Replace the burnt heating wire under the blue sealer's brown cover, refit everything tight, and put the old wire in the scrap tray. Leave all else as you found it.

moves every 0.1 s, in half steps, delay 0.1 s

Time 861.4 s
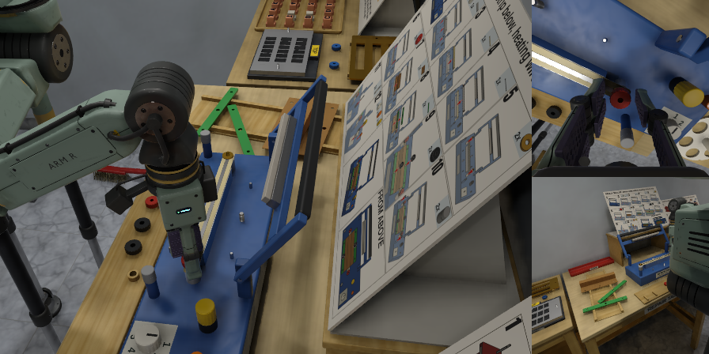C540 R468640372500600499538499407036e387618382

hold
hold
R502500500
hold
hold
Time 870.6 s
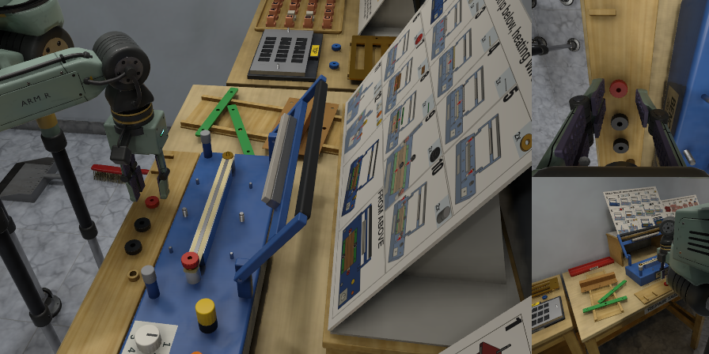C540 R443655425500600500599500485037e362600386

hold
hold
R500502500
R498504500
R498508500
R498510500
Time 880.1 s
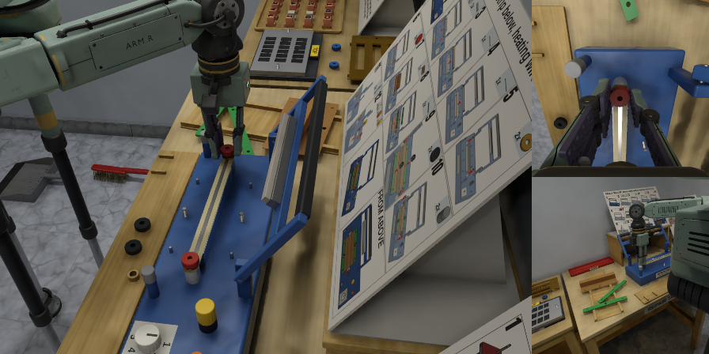C540 R478638434500600500599500485022e401583387

hold
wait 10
R500500500500504500500
R500500500500516500500
R500500500500526500500
R500500500500530500500
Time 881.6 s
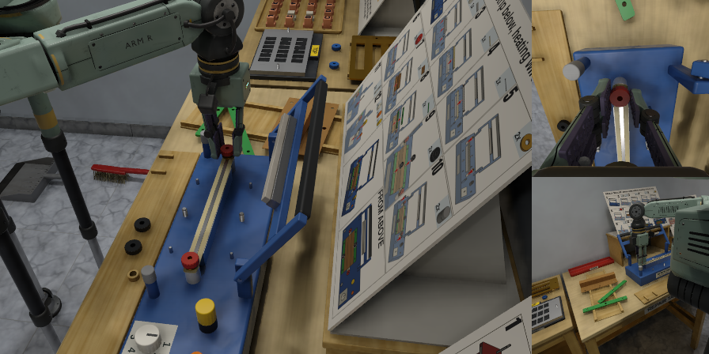C540 R478638434500600500597500477022e400583387

R500500500500530500500
R500500500500530500500
R500500500500530500500
R500500500500530500500
R502500500500530500500
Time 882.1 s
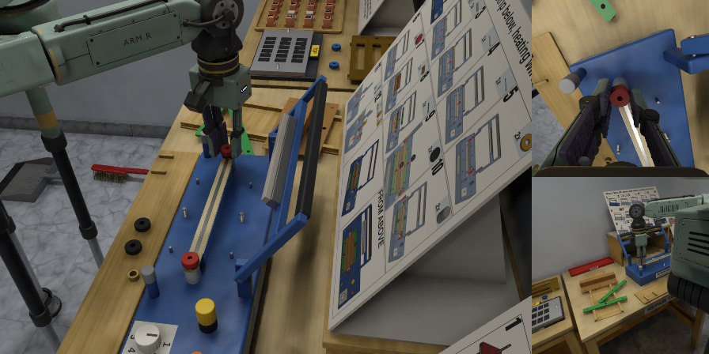C540 R478638434500600500587500450022e400580388

R502500500500526500500
R502500500500516500500
hold
hold
R500500500500500500514
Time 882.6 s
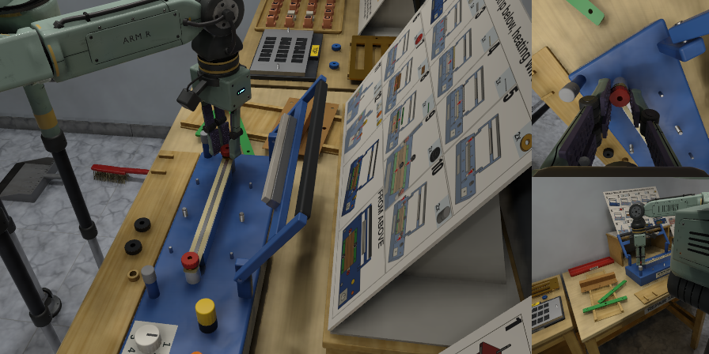C540 R478638434500600500578500437022e399579388

R500500500500500500513
hold
hold
hold
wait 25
Re503518495
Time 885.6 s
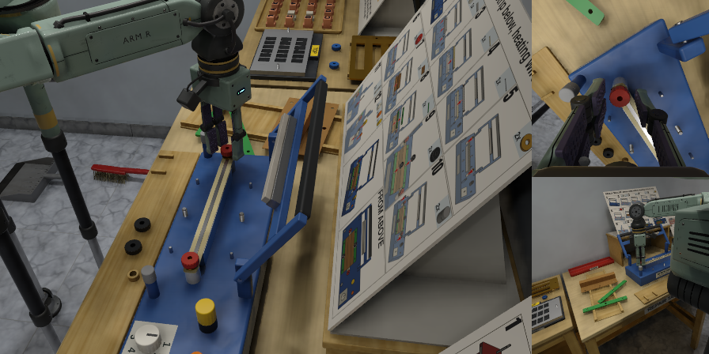C540 R478638434500600500578500437036e399579388

Re512548484
Re518568482
Re524574485
Re525576487
Re528576492
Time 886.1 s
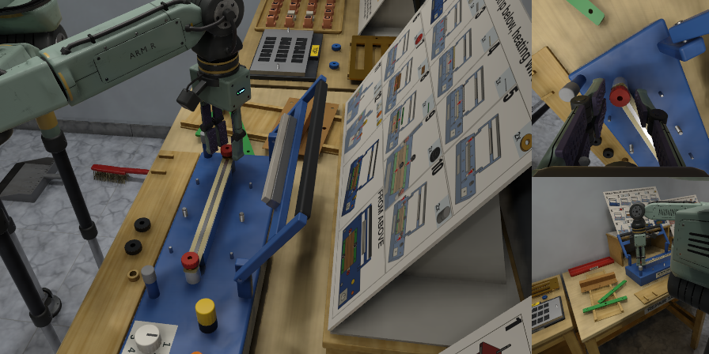C540 R477638434500600500578500437036e403592385

Re528576496
hold
Re526554504
Re531568507
hold
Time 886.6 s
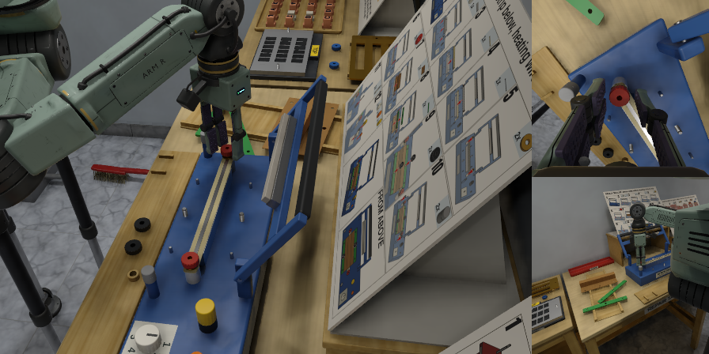C540 R477638433500600500578500437036e409609384

hold
hold
R500500500500490500500
R500500500500466500500
R500500502500448500500
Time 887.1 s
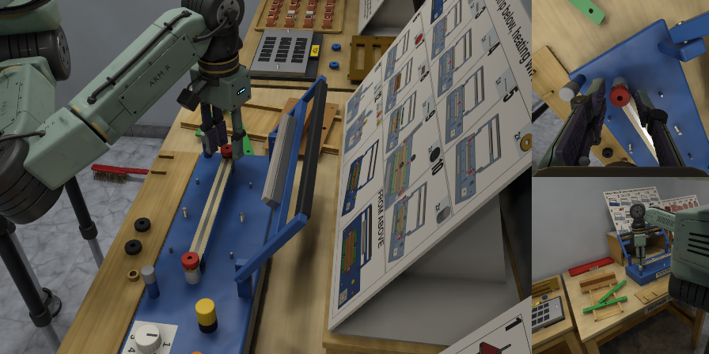C540 R478638433500600500580500440035e412615384

R500500502500440500500
R500500500500438500500
R500500498500438500500
R500500500498440500500
R500500500498440500500
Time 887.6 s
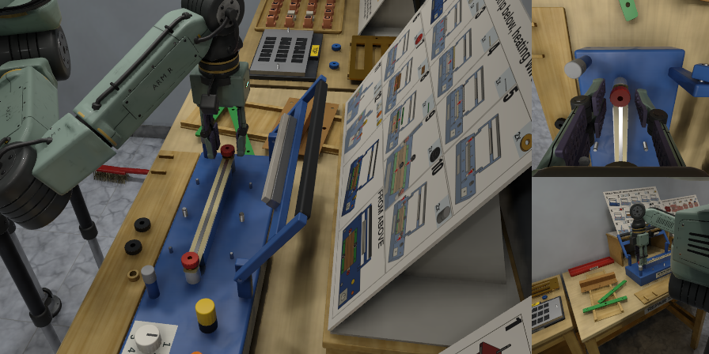C540 R478638434500600500599500490035e413618385

R502500500500438500500
R500500500500438500500
R500500500500438500500
R500500500500440500500
R500500500500440500500
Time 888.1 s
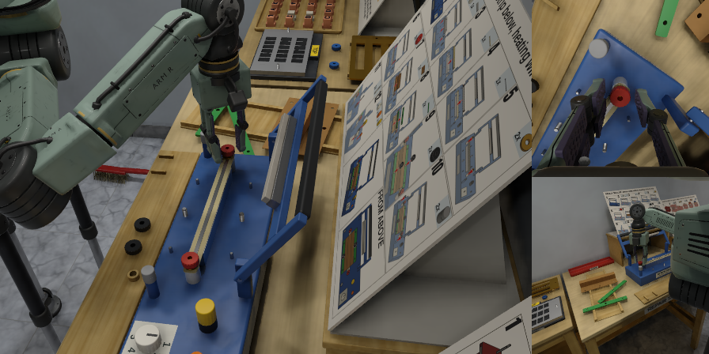C540 R478638434500600500588500547035e413618385

R500500500500438500500
R500500500500440500500
R500500500500440500500
R500500500498440500500
R500500500498440500500
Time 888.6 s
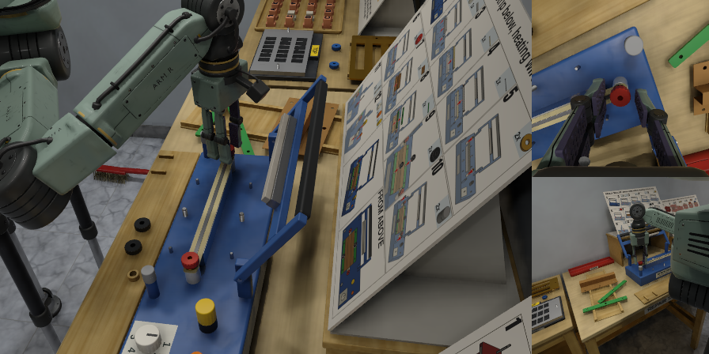C540 R478638434500600500548500588035e413618385

R500500500500448500500
R498500500500472500500
hold
R500500500
hold
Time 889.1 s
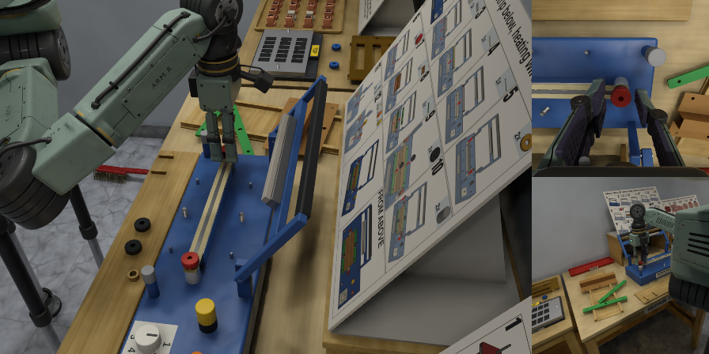C540 R477638434501600499515501599036e413618385

hold
hold
hold
R500500500500500500464
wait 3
R500500498
hold
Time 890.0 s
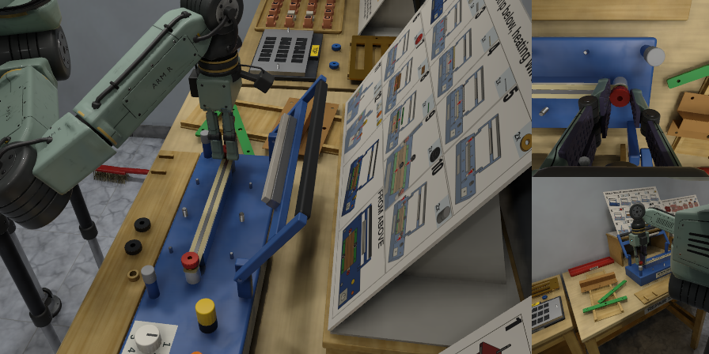C540 R478638434501600499515501599023e413618385

hold
hold
R500500500
hold
hold
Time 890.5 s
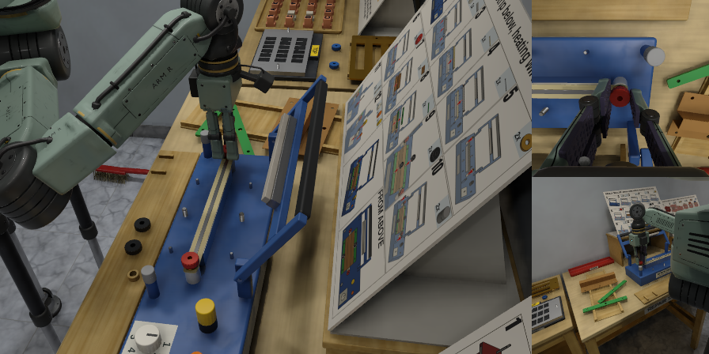C540 R478638434501600499515501599022e413618385

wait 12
R500500500500512500500
R500500500500540500500
R500500500500562500500
R502500500502572500500
R502500500502574500500
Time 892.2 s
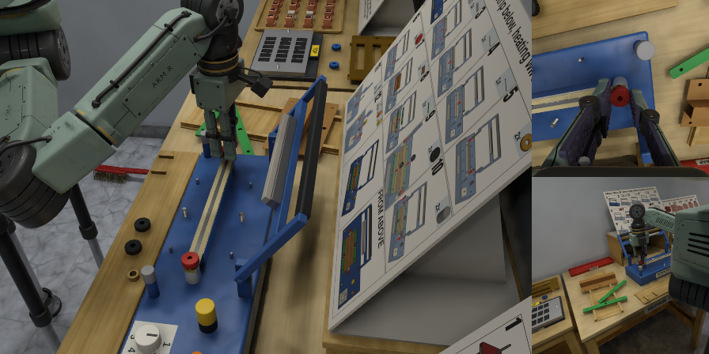C540 R478638434501600499541501591022e413617385

R502500500500574500500
R500500500500574500500
R500500500500574498500
R500500500500572500500
R500500500500574500500
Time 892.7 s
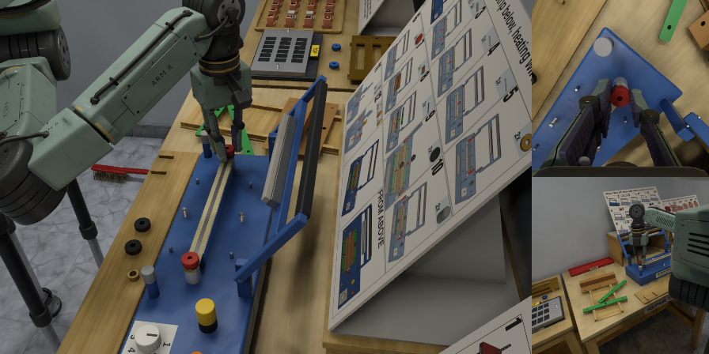C540 R478638434500600499590501543022e412615385

R500500500500572498500
R500500500502572498500
R500500500500574498500
R500500500500572500500
R500500500500572500500
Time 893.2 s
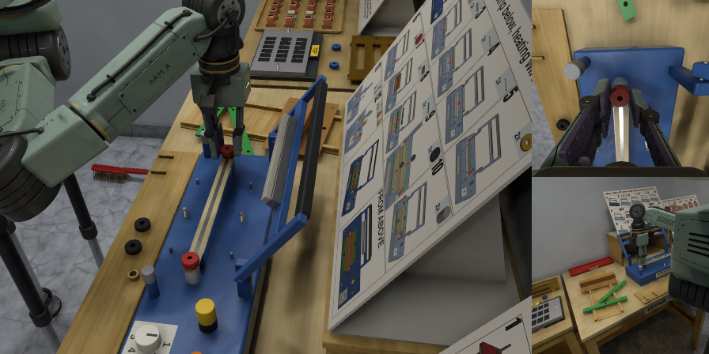C540 R478638434500600500597500475022e411613384

R500500500500562500500
R500500500500534500500
hold
hold
R500500500500500500515
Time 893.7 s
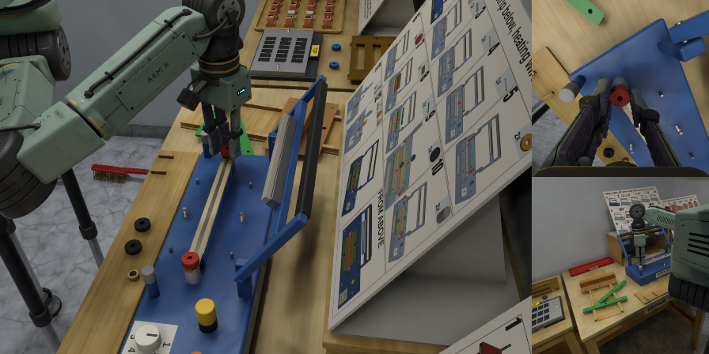C540 R478638434500600500578500437022e410611384

R500500500500500500513
hold
hold
hold
hold
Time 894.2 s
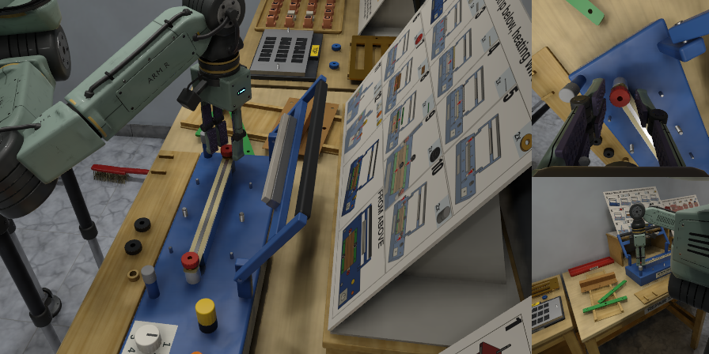C540 R478638434500600500578500437036e410611384

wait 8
R500500500500490500500
R500500500500466500500
R500500500500448500500
R500500502500440500500
R500500502500438500500
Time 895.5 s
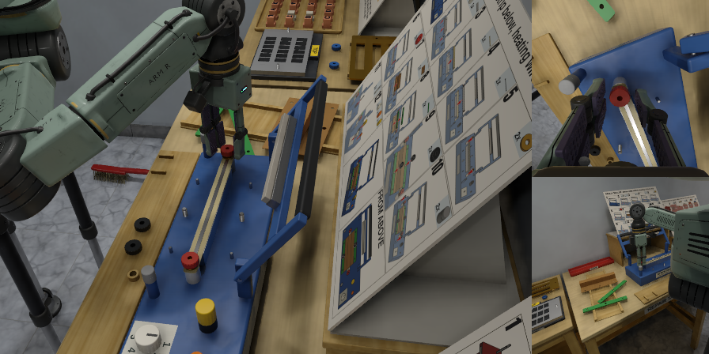C540 R478638434500600500590500456035e411613384

R500500500500440500500
R500500500498438500500
R500500500498440500500
R500500500500438500500
R500500500500450500500
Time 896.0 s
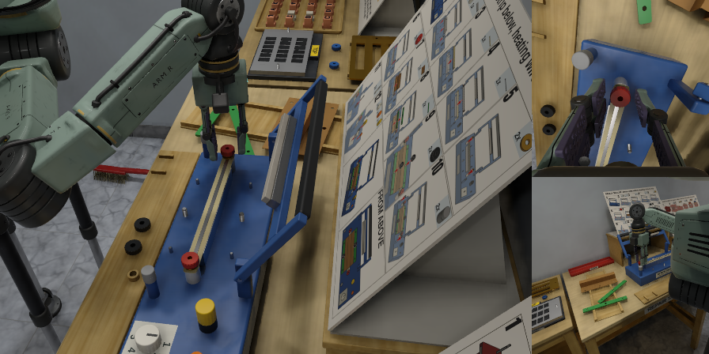C540 R478638434500600499599500513035e413617385

R500500500500474500500
R500500502500492500500
hold
R500500500
hold
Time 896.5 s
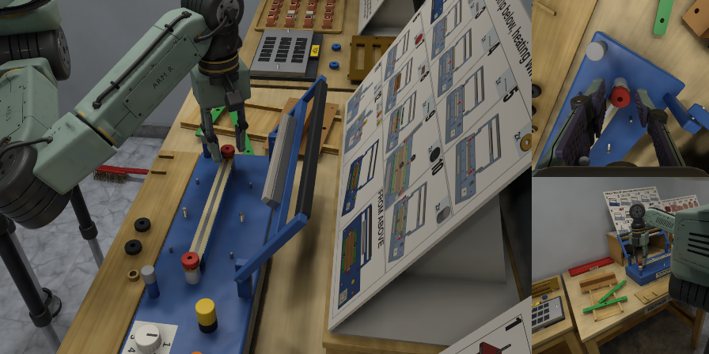C540 R478638434500600499593500536035e413618385

hold
hold
R500500498500500500464
hold
hold
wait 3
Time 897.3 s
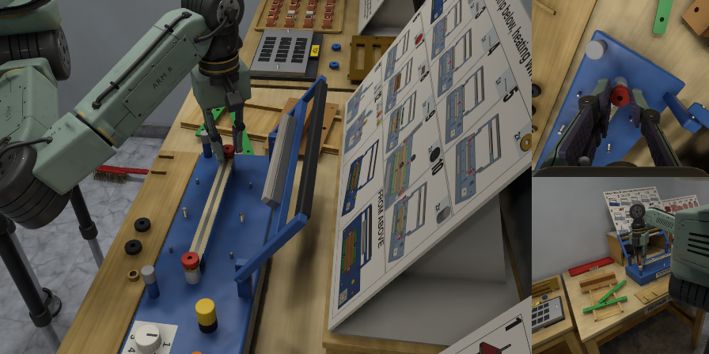C540 R478638434500600499593500536023e413618385

hold
hold
hold
hold
hold
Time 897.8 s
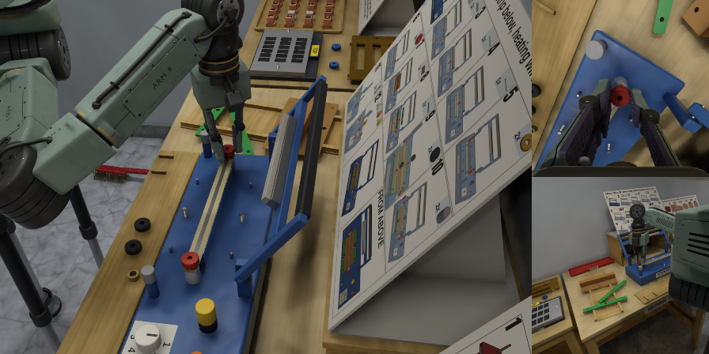C540 R478638434500600499593500536022e413618385

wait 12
R500500500500510502500
R500500500500534502500
R500500500500552500500
R500500500500560500500
R500500500500562500500
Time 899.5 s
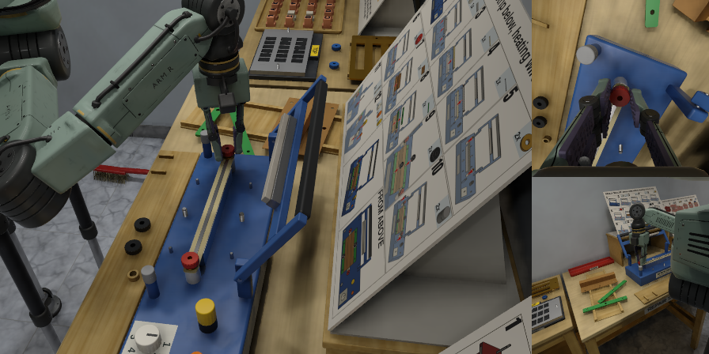C540 R478638434500600499599500514022e413617385

R500500500500562500500
R500500500500560500500
R500500500500560500500
R500500500500562500500
R500500500500552500500
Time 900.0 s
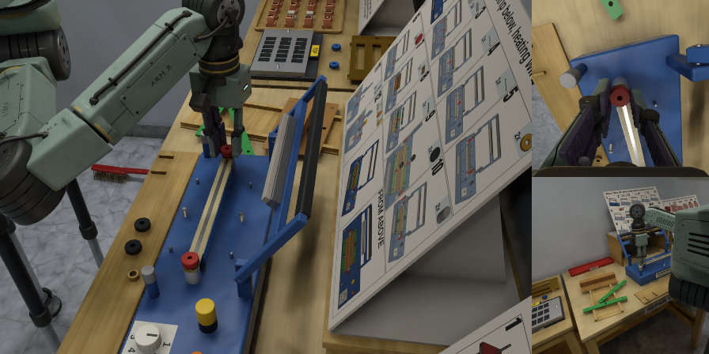C540 R478638434500600499590500457022e412615385

R500500500500528500500
hold
hold
R500500500500500500514
R500500500500500500513
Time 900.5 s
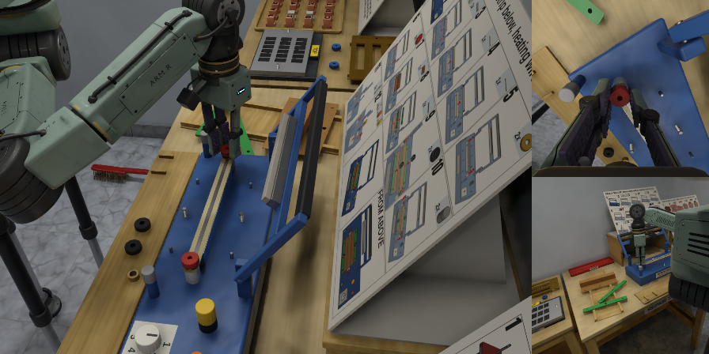C540 R478638434500600499578500437022e412614385

hold
hold
hold
hold
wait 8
R500500500500490500500
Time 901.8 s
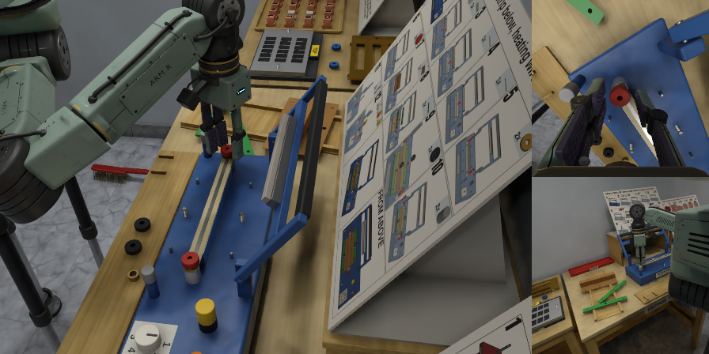C540 R478638434500600500578500437036e412614385

R500500500500466500500
R500500500500448500500
R500500500500440500500
R500500502500440500500
R500500502500440500500
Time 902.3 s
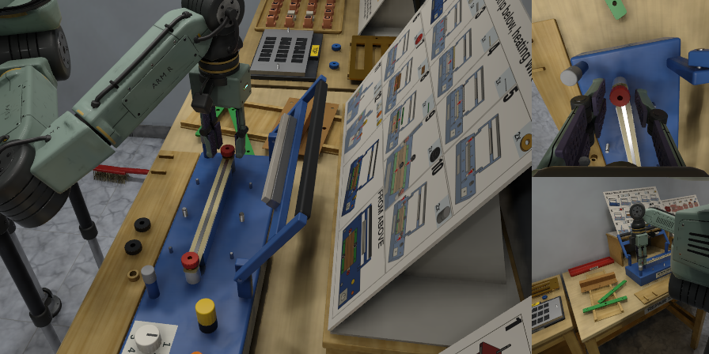C540 R478638434500600500596500473035e413617385

R500500500498440500500
R500500500498440500500
R500500500500440500500
R500500500500438500500
R500500500500438500500
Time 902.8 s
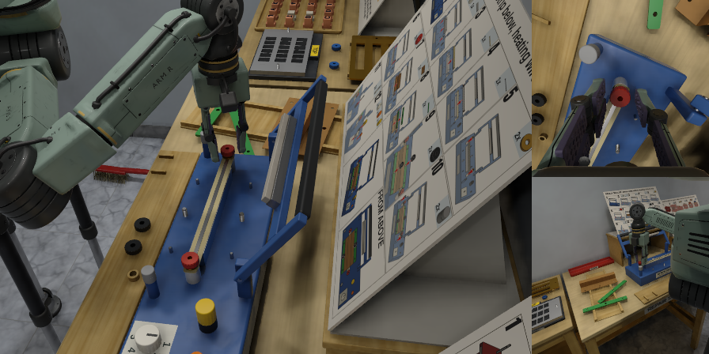C540 R478638434501600499596500529035e413618385

R500500500500438500500
R500500500500440500500
R500500500500440500500
R498500500500440500500
R500500498500440500500
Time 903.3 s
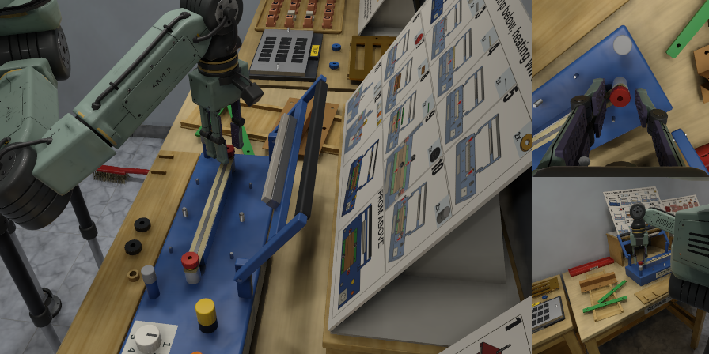C540 R477638434501600500564500577035e413618385

R500500498500438500500
R500500500498440500500
R500500500498448500500
R500500500500472500500
hold
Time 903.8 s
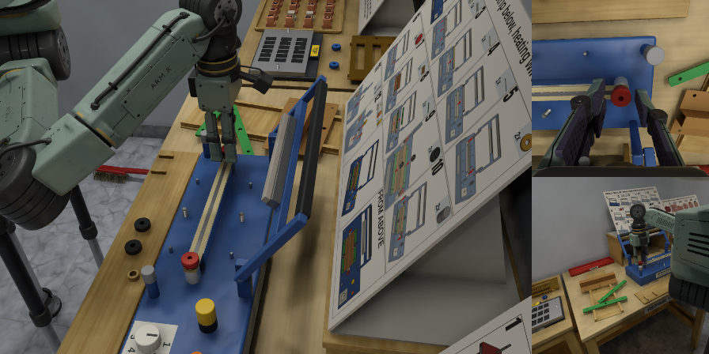C540 R477638434501600499517501599035e413618385

hold
hold
R502500502
hold
R500500500
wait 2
R500500500500500500464
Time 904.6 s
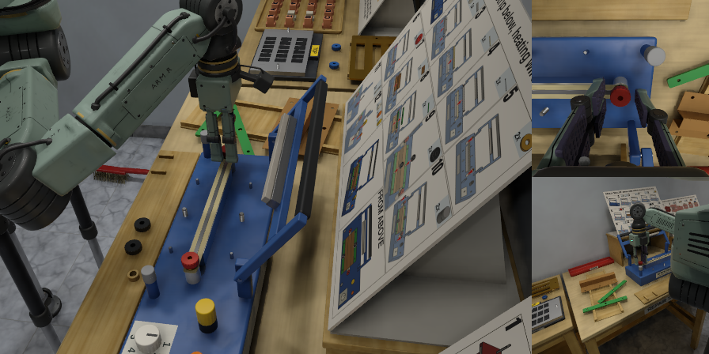C540 R478638434501600500516500599036e413618385

hold
hold
hold
hold
hold
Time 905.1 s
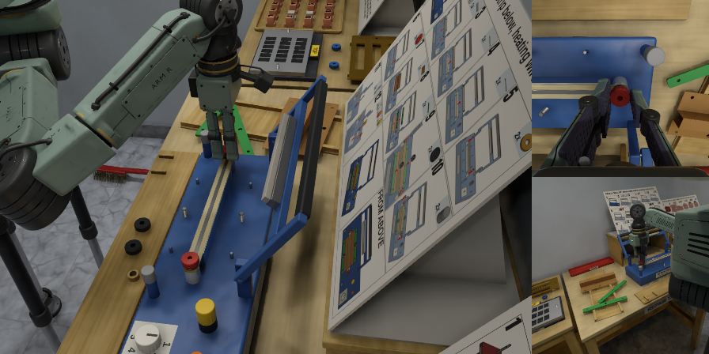C540 R478638434501600500516500599023e413618385

hold
hold
hold
hold
hold
hold
hold
R500500500
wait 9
R500500500500512500500
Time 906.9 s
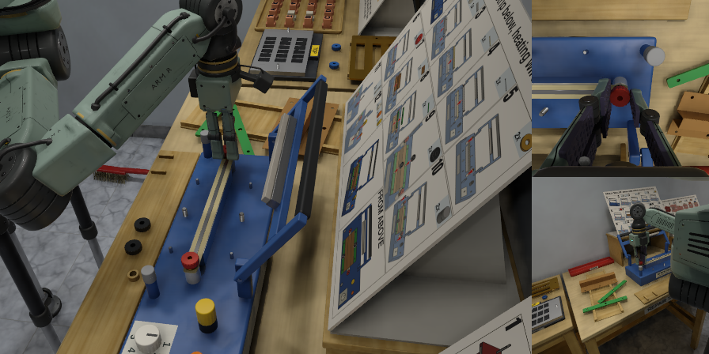C540 R478638434501600500516500599022e413619385

R500500500500540500500
R500500500500564502500
R500500500500572502500
R500500500500574500500
R500500500500574500500
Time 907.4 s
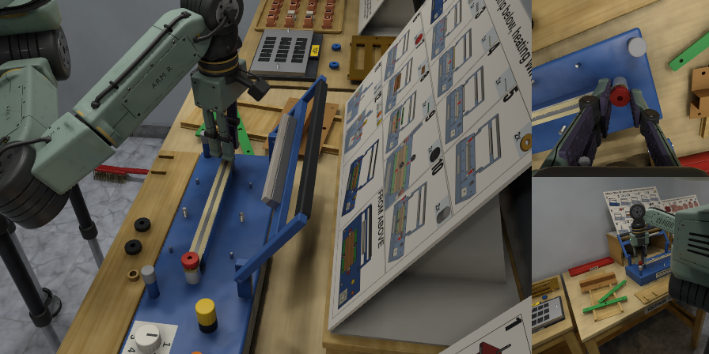C540 R478638434501600499554500584022e413617385

R500500500500574500500
R500500500500574500500
R500500500500574500500
R500500500500572500500
R500500500500572500500
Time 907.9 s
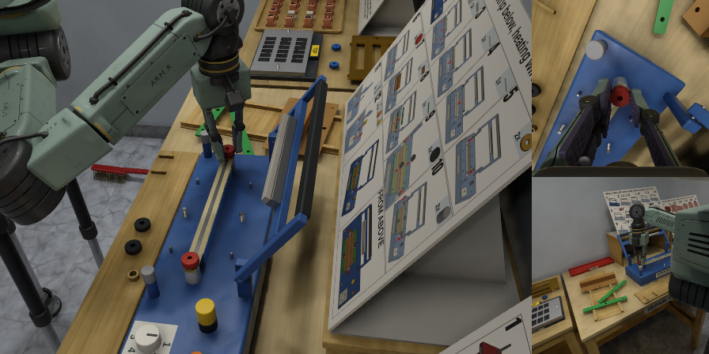C540 R478638434500600499596500529022e412615385

R500500500500574500500
R500500500500574500500
R500500500500574498500
R500500500500572498500
R500500500500562500500
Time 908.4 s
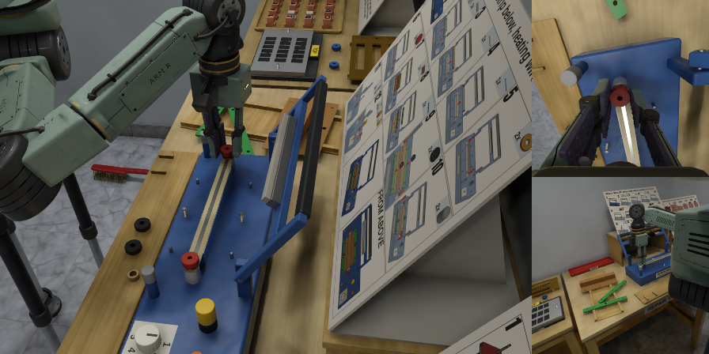C540 R478638434500600499592500462022e411613384

R500500500500532500500
hold
hold
R500500500500500500515
R500500500500500500513
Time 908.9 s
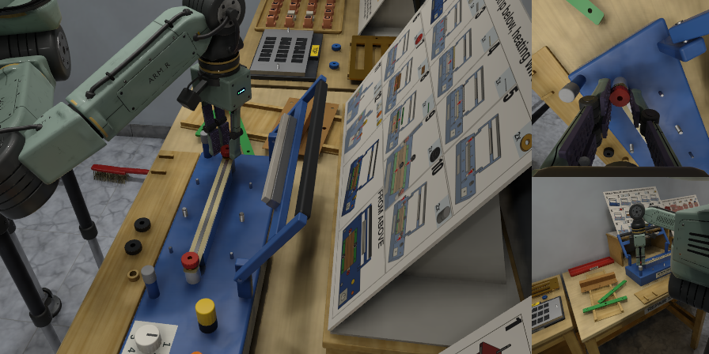C540 R478638434499600499578500437022e411612384

hold
hold
hold
hold
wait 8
R500500500500490500500
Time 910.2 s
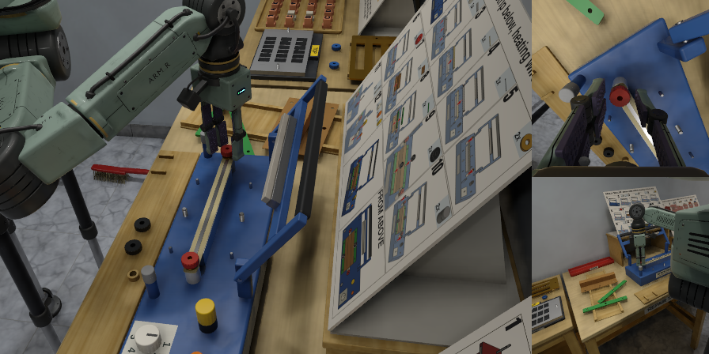C540 R478638434499600499578500437036e411612384

R500500500500466500500
R500500500500448500500
R500500500500442500500
R500500502500440500500
R500500502500438500500
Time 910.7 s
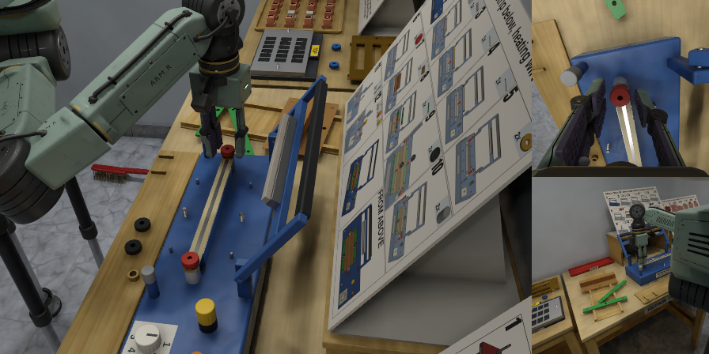C540 R477638434500600499596500472036e412615385

R500500500498440500500
R500500500498440500500
R500500500500440500500
R500500500500448500500
R500500498500472500500
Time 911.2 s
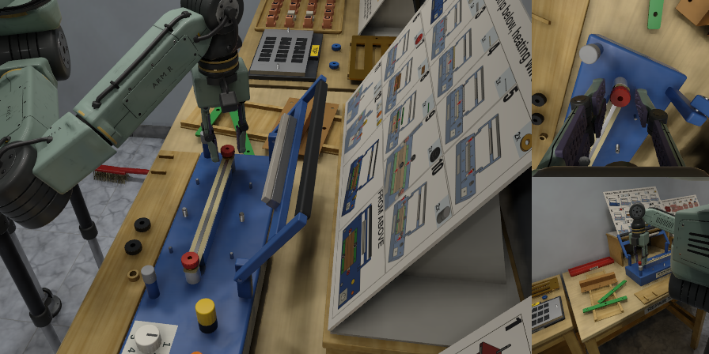C540 R477638434501600499596500529036e413618385

hold
hold
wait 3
R500500502
hold
hold
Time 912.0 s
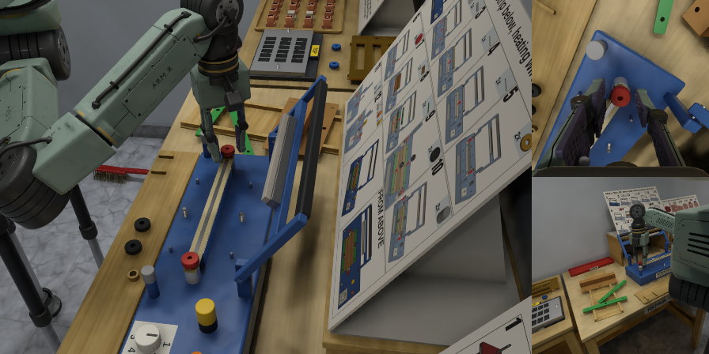C540 R477638434501600499593500536036e413618385

hold
R500500500500500500464
hold
hold
hold
hold
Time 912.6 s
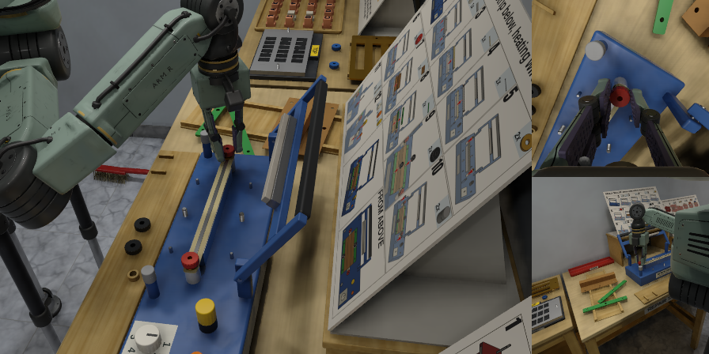C540 R478638434501600499593500536023e413618385

hold
hold
hold
hold
hold
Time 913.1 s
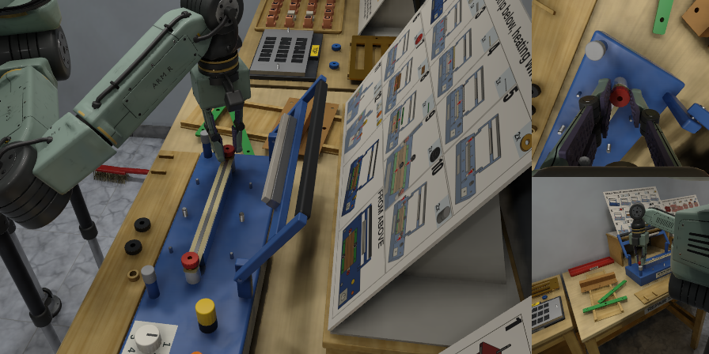C540 R478638434501600499593500536022e413618385

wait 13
R500500500500510500500
R500500500500534500500
R500500498500554500500
R500500498500560500500
R500500500500560500500
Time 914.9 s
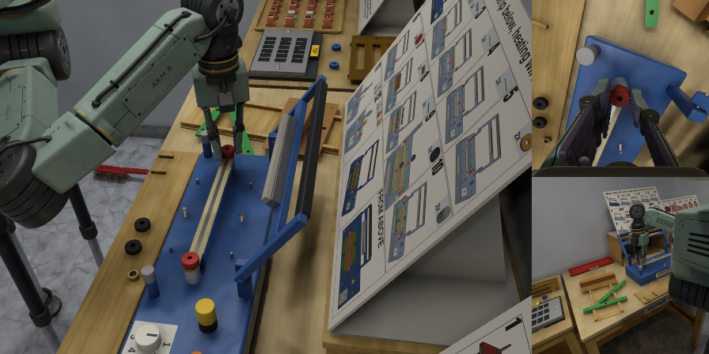C540 R478638434501600499599500514022e413617385

R500500500500562500500
R500500500500562500500
R500500500500562500500
R500500500502560500500
R500500500502550500500
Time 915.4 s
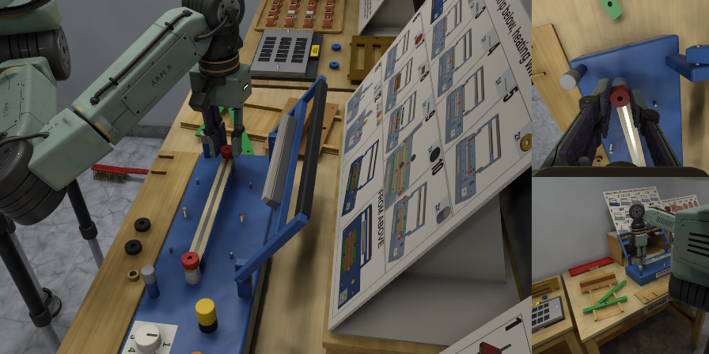C540 R478638434500600499590500457022e413615385

R500500500500528500500
hold
hold
R500500500500500500514
R500500500500500500513
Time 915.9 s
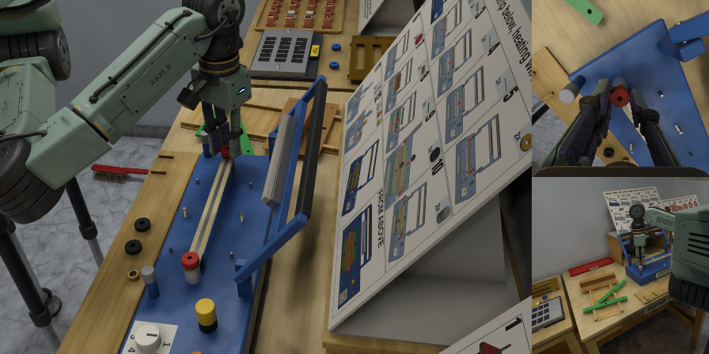C540 R478638434500600499577500437022e412615385

hold
hold
hold
hold
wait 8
R500500500500490500500
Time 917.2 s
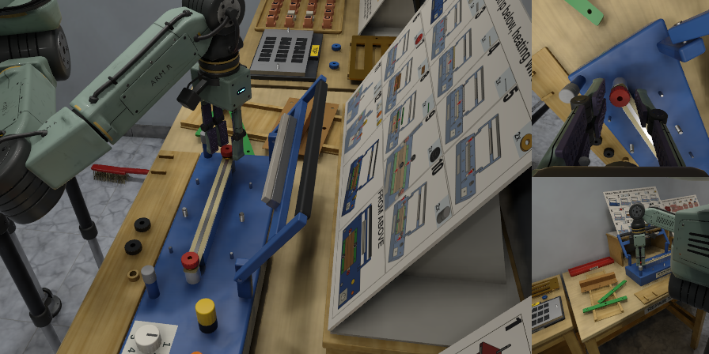C540 R478638434500600499577500437036e412615385

R500500500500466500500
R500500500500448500500
R500500500500440500500
R500500500500440500500
R498500500500440500500
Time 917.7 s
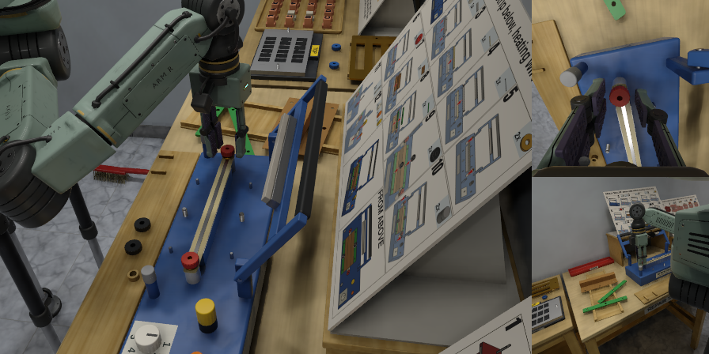C540 R478638434500600499596500472035e413617385

R498500500498440500500
R500500500498438500500
R500500500500440500500
R500500502500440500500
R500500500500438500500
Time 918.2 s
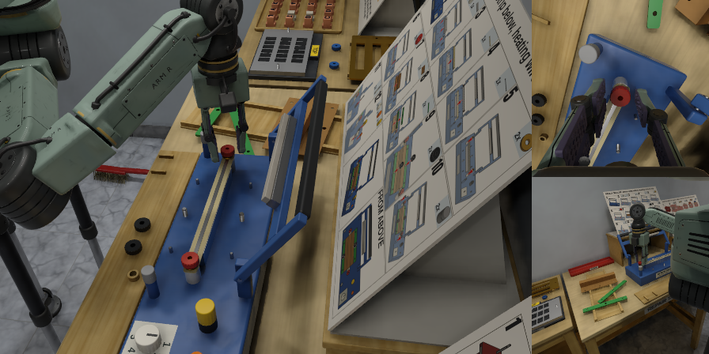C540 R477638434501600499596499529035e413618385

R500500500500440500500
R500500500500440500500
R500500500500438500500
R500500500500440500500
R500500500500440500500
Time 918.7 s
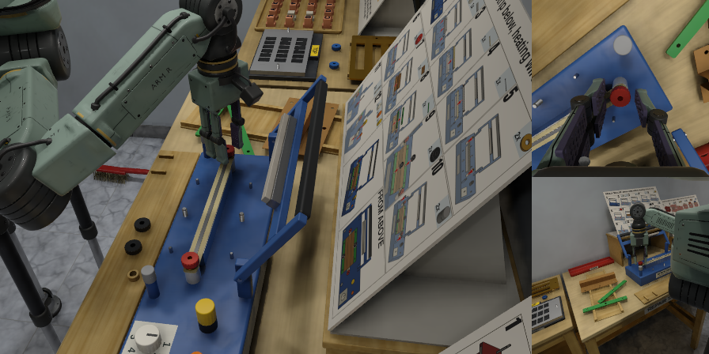C540 R477638434501600500563500577035e413618385

R502500500500440500500
R502500500500440500500
R500500500498448500500
R498500500498472500500
hold
